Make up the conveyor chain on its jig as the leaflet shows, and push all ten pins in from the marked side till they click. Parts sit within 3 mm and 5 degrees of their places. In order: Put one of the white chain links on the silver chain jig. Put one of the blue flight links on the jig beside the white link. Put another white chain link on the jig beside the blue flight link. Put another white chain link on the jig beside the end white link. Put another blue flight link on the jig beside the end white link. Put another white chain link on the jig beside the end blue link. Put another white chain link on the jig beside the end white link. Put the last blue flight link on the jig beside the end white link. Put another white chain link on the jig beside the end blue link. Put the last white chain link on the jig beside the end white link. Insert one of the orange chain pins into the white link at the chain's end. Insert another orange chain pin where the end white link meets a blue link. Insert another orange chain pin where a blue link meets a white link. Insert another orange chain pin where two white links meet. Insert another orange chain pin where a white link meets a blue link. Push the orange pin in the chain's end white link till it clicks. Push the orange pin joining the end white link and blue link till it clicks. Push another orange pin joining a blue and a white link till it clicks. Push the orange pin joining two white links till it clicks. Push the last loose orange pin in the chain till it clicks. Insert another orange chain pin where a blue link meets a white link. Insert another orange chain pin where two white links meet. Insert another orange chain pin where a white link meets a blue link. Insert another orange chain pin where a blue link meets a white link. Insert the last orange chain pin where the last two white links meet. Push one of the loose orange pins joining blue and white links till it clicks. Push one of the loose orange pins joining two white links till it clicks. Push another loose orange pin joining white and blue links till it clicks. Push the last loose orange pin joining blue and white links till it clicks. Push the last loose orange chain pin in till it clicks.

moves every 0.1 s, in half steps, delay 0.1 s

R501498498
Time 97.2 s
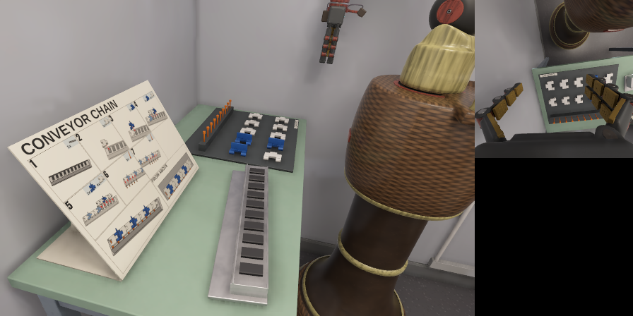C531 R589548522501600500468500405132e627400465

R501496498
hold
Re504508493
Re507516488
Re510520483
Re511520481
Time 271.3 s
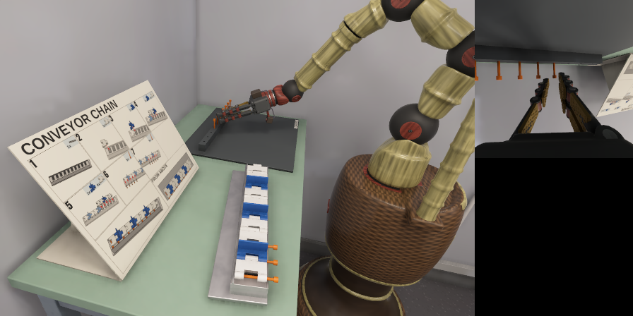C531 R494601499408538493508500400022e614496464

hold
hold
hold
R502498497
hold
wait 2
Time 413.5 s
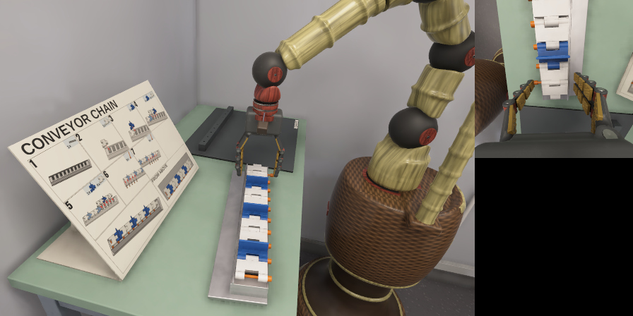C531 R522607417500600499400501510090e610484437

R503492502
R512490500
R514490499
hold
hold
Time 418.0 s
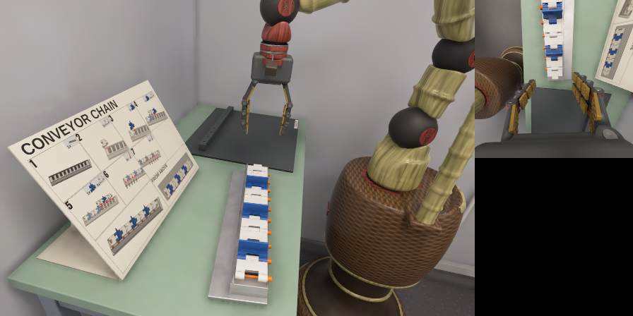C531 R523574417500600499400500510084e622477440

hold
hold
hold
hold
hold
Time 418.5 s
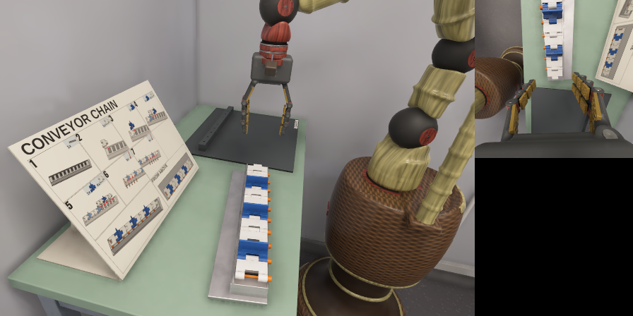C531 R523574417500600499400500510084e622477440

hold
hold
hold
hold
hold
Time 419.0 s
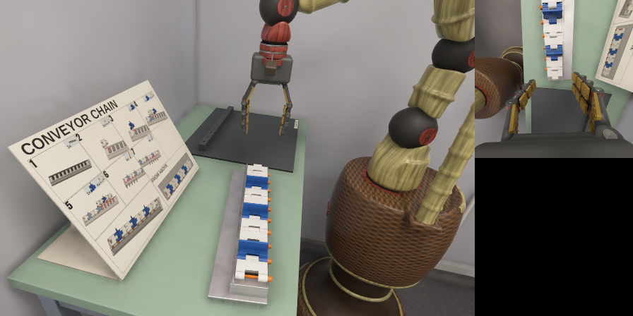C531 R523574417500600499400500510084e622477440

done
